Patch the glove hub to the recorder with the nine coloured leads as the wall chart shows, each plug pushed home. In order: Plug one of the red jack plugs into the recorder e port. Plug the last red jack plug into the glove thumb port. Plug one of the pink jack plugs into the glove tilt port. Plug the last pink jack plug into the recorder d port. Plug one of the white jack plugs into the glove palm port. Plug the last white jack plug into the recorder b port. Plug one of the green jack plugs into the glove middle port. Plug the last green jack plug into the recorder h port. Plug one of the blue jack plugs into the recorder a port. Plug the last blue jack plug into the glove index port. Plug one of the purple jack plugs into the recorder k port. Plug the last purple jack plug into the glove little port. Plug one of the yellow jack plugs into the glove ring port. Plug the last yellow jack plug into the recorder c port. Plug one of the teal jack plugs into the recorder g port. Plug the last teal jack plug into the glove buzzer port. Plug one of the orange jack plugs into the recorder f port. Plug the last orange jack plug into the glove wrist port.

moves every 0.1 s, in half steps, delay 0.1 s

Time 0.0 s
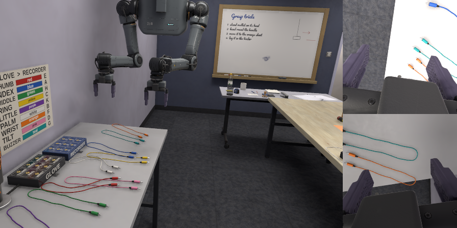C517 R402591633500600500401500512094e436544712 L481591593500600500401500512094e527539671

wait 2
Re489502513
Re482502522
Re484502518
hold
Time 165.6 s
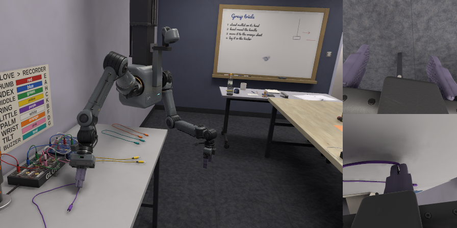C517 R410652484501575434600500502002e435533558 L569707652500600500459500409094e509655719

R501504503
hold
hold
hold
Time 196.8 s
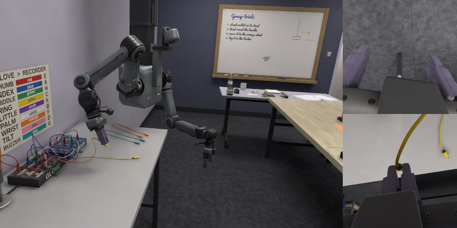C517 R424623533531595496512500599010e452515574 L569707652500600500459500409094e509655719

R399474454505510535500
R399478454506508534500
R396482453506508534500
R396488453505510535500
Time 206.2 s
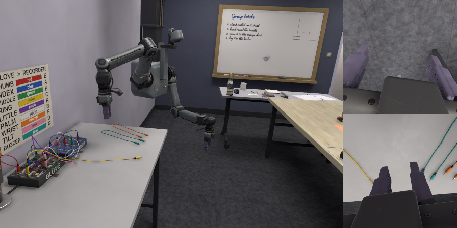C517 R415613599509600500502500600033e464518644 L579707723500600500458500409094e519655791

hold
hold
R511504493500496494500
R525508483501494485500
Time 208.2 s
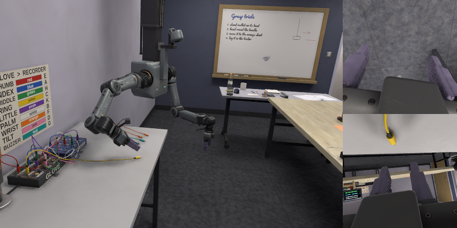C517 R461643566573562530462500592033e414582624 L579707723500600500458500409094e519655791

R501516496
hold
R500500500
hold
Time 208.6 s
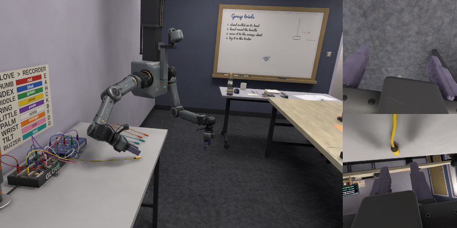C517 R462647565575557533460499592033e414588625 L579707723500600500458500409094e519655791

hold
R501508498498500499493
R499518497
R498526499
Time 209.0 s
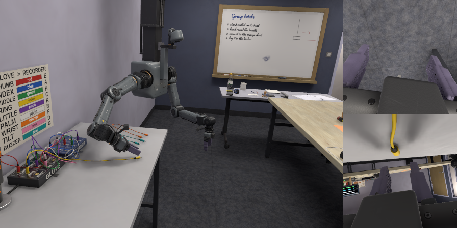C517 R462648565575557533460500592033e414588625 L579707723500600500458500409094e519655791

R500528500
R500522500
R501514498
R498508499
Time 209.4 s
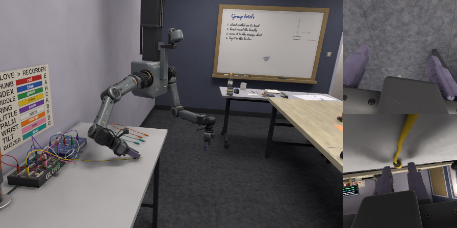C517 R462653565575557533460500592026e414588625 L579707723500600500458500409094e519655791

R498502499
hold
R500500500500500500474
hold
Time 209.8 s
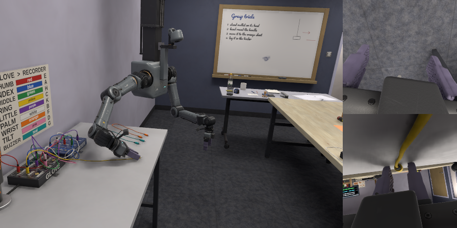C517 R461654565575557533460500592026e414588625 L579707723500600500458500409094e519655791

hold
hold
hold
hold
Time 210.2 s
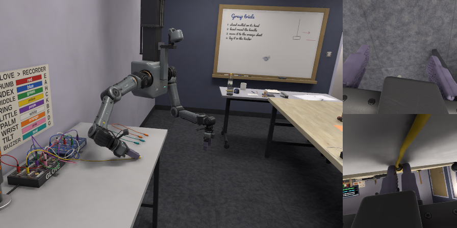C517 R461654565575557533460500592011e414588625 L579707723500600500458500409094e519655791

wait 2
R500486500499502504500
R494470500497502508500
R476450503492502516500
R461438508490504524500
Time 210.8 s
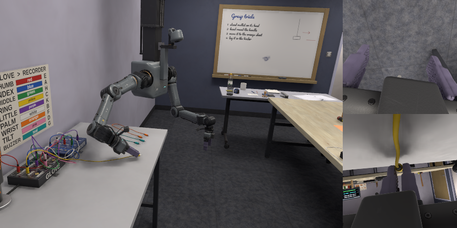C517 R460650565573561530461500592011e414585625 L579707723500600500458500409094e519655791

R455440515491504527500e525400489
R449448519492502525500e539382496
R441450520492504525500e549376506
R427450522490506530500e552372515
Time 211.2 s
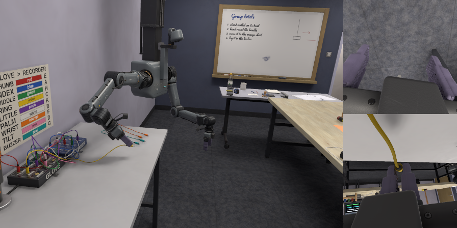C517 R450637568560577523464500593011e419564623 L579707723500600500458500409094e519655791

R416450525489506534500e553378526
R407452526489506534500e553396532
R406458528489506534500e554424527
R406462528491504535500e554438527
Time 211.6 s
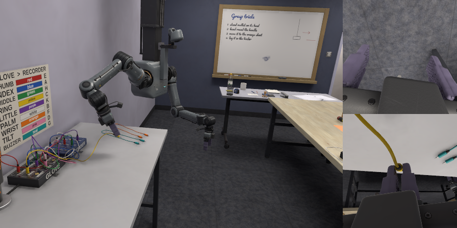C517 R431627574541590513469501595011e431538629 L579707723500600500458500409094e519655791

R404468529491504535500e553454524
R402470528491506535500e556470515
R401474530492506535500e557488506
R401478530492506535500e552498501
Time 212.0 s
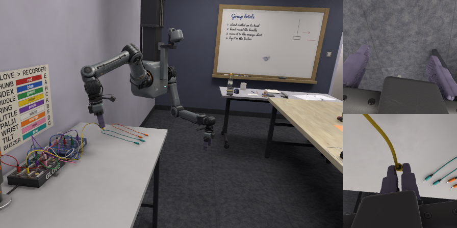C517 R409619580516599504473501596011e443527633 L578707723500600500458500409094e519655791

R399484530491506535500
R397488531492506535500
R399494532492506535500
R399502532492506535500
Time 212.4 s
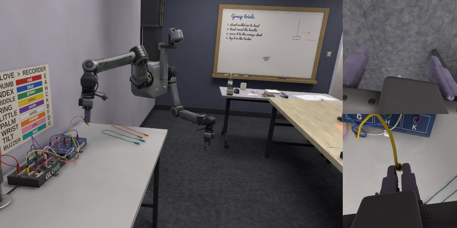C517 R387616587490599497477500597011e453529633 L579707723500600500458500409094e519655791

R399512532493506534500
R401524530495506534500e514546477
R408538528494506536500e514552477
R422556525492506535500e516560476
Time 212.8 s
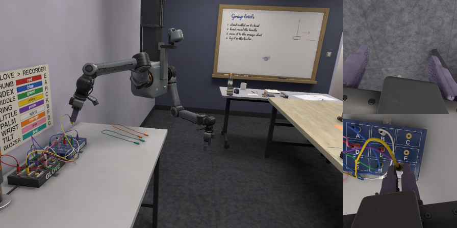C517 R365620594465593494482500598011e457538628 L578707723500600500458500409094e519655791

R441568520494504532500e516562478
R462570513496504526500e515556482
R482562504498504518500e510540489
R496544501e504526493
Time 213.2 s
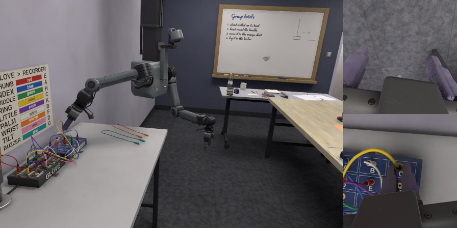C517 R354632598446584492485500599011e460550623 L579707723500600500458500409094e519655791

R500526500e499514496
R501510498e498502499
R503504499
hold
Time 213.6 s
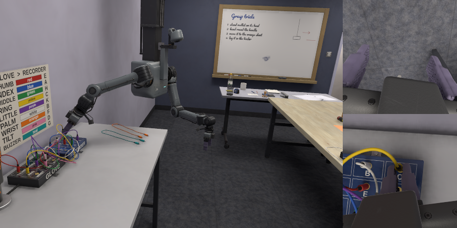C517 R353638598443582492486500599011e460554622 L578707723500600500458500409094e519655791

hold
R500506500
R498510499
R498510499
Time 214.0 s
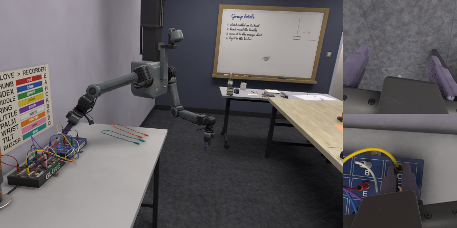C517 R353639598444582492486500599011e460554622 L579707723500600500458500409094e519655791

R500510500
R500510500
R500512500
R500514500
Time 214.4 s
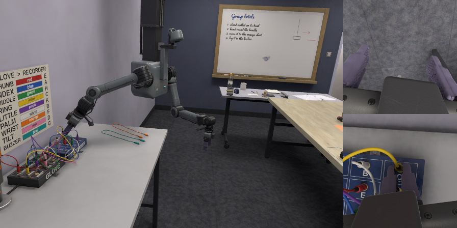C517 R353641598443582492486500599011e460555622 L579707723500600500458500409094e519655791

R502514501
R504516501
R507520504501500496500
R509520505502498494500
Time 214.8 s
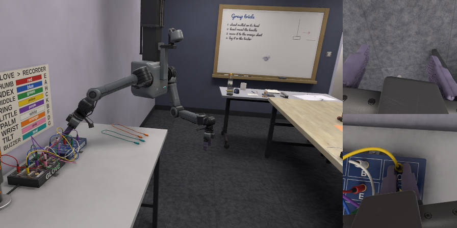C517 R353643597443582492486500599011e459556622 L578707723500600500458500409094e519655791

R513524506
R513524506
hold
hold
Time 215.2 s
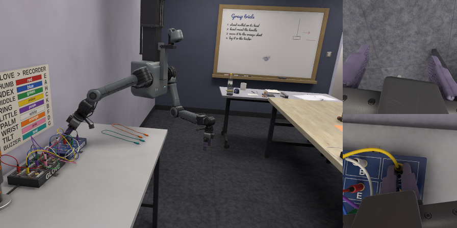C517 R353645597443582491485500599011e460557622 L578707722500600500458500409094e519655791

R507510504
R506506502501500498512
R504506501
hold
hold
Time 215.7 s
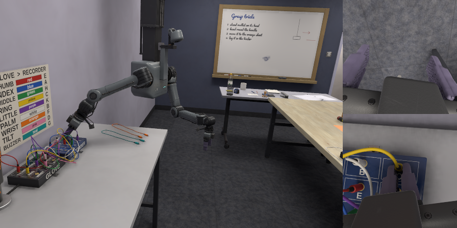C517 R353645597443581491485500599011e460557621 L578707723500600500458500409094e519655791

hold
R502500501
R500496500
R500484500
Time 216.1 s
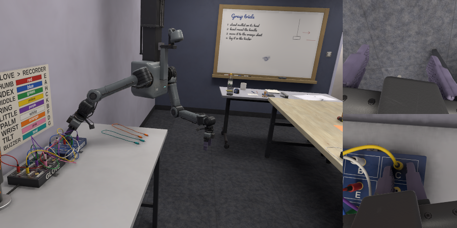C517 R354645598444582492485500599023e459557621 L579707723500600500458500409094e519655791

R504470501499500502500
R510450501
R520434503501502498500e527464515
R532428504501504490500
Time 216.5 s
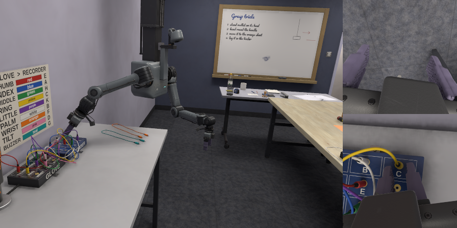C517 R355639598443582491485500599023e462555623 L578707723500600500458500409094e519655791

R542432508503508480503
R553438511503512472500
R563446513503516467504
R573456514503516465500
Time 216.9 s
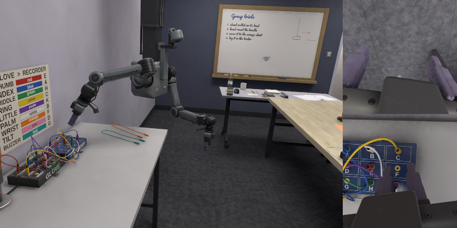C517 R364623600454589495490500600023e465543627 L579707723500600500458500409094e519655791

R581466516501514465506
R587478516501516465500e486436535
R590490515500516462500
R592500516497516463500
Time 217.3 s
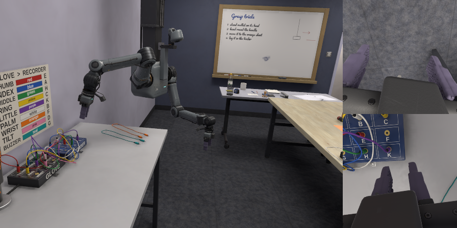C517 R381616603478598500502500600029e463529635 L579707723500600500458500409094e519655791

R594508516497516463503
R594514515497514463500
R590518513497514465500
R586524514495516465500
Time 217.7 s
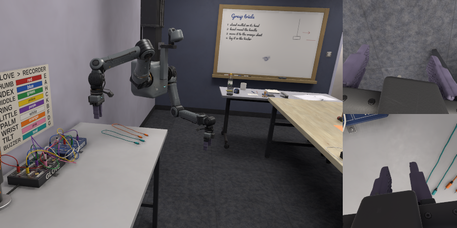C517 R399616606502600499513501599032e460519641 L579707723500600500458500409094e519654791

R586526514493516464500
R585530511491514465500e468484513
R583534511491514465500e466490508
R580536512491514465500e461498497
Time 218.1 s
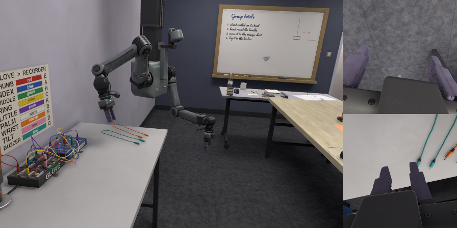C517 R421622609531595491526501597032e455515644 L578707723500600500458500409094e519655791

R577538509490514467500e457506490
R573542508487516468500
R571546509487516468500
R566550509485514468500
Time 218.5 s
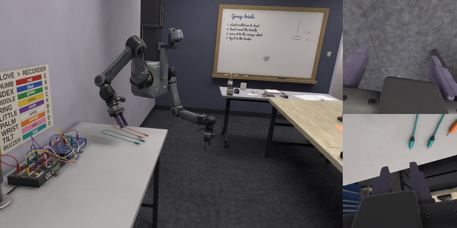C517 R438631611552583479537500593032e446516642 L579707723500600500458500409094e519655791

R561552506485514468500e433564454
R547550503485514470500e437582449
R533544503485514474500e436584458
R518532502491510482500
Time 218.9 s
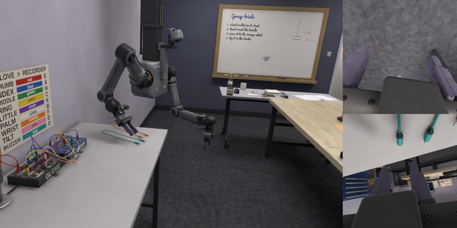C517 R452642613567565465547500588032e432530633 L579707723500600500458500409094e519655791

R508520501494504492500
R503510499
hold
hold
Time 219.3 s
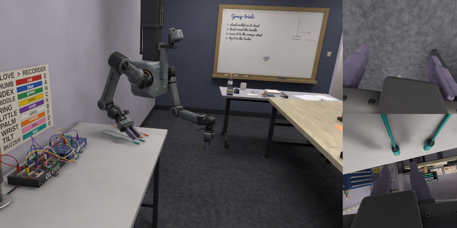C517 R454647613571557458551500586032e425539629 L578707723500600500458500409094e519655791

hold
R497508501500502500494
R497518501
R500526500500504500500
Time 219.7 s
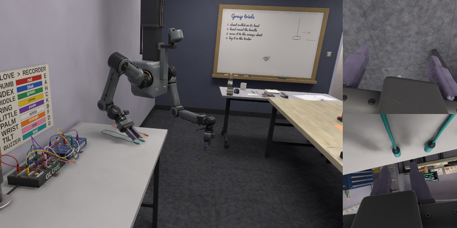C517 R454649613570557458551501586032e424539629 L579707723500600500458500409094e519655791

R500528500502506501500
R500522500
R500514500500502500500
R500508500500502500500
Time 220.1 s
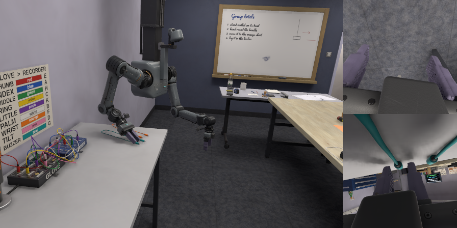C517 R454653613569558456554500584026e422544628 L579707723500600500458500409094e519655791

hold
hold
R500500500500500500474
hold
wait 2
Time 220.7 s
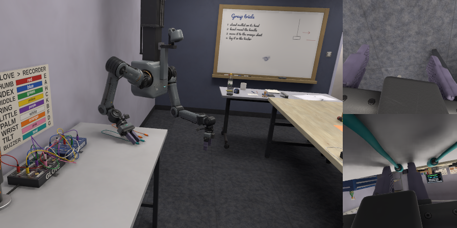C517 R454654613569558456554500584026e421545628 L579707723500600500458500409094e519655791

hold
hold
hold
hold
R498486499501500503500
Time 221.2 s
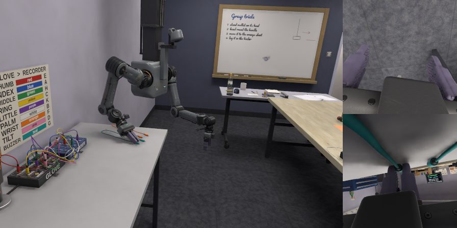C517 R454654613569558456554500584010e421545628 L579707723500600500458500409094e519655791

R494472498504498508500
R484454492509494516500
R472438484515492524500
R460432476518490529500
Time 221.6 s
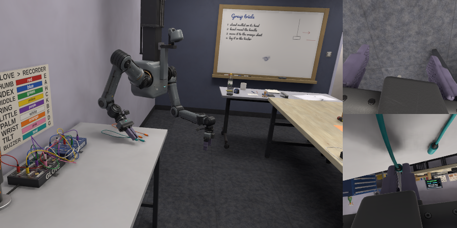C517 R452649612566563459553500585010e428536630 L578707723500600500458500409094e519655791

R451436471518490529500
R442442466517490531500
R435448461517490531500
R432452458515490530500
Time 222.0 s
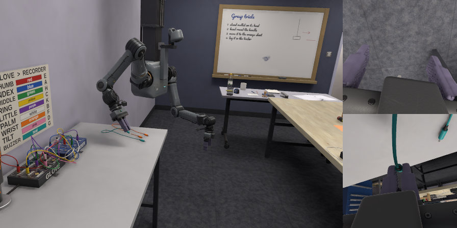C517 R440633605549583475545500589010e447519640 L579707723500600500458500409094e519655791

R430456458515490532500
R428460457515488532500e520500503
R426466456513488532500
R425468454510490533500
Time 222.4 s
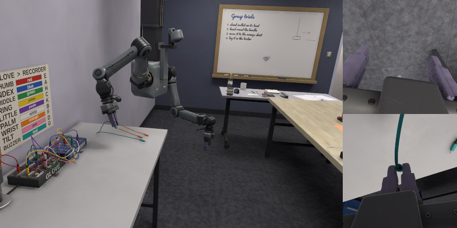C517 R424623596529595489537499593010e455518642 L579707723500600500458500409094e519655791

R421472453512490534500
R422476451512490534500
R420480450510490533500
R418486449508490534500
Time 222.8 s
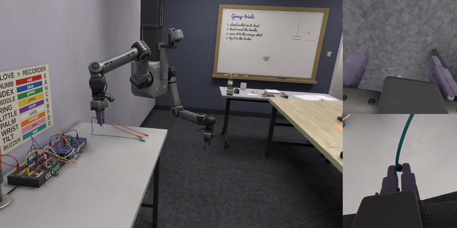C517 R407617585505600499530500595010e455523638 L579707723500600500458500409094e519655791

R418492449508490534500
R418500449508490534500
R418510448508490534500
R422524449508490534500
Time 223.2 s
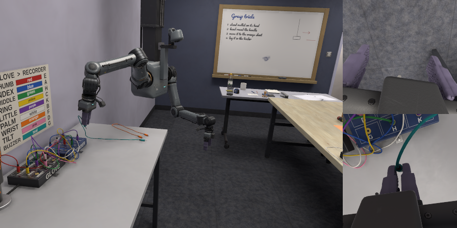C517 R388616574479598505523500597010e452532630 L579707723500600500458500409094e519655791

R427538454505488535500
R437556462505488535500
R449568470506490534500
R466568480503492528500
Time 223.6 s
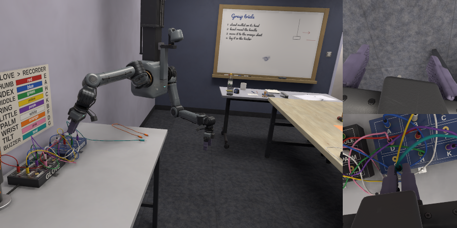C517 R373626564454588508515499599010e450549623 L578707723500600500458500409094e519655791

R482560490499492521500
R493546496499496510500
R498528499
R498512499500500500500
